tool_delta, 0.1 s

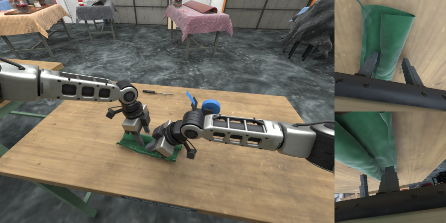R -63 443 290, -64 75 16, -25 0 -97, 0. L -93 456 348, 17 98 -5, 25 0 97, 56. Base. Camera 1326, 0 68 73, 100 0 0

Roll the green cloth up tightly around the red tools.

R502499505500498500501 L502500504 B500500500
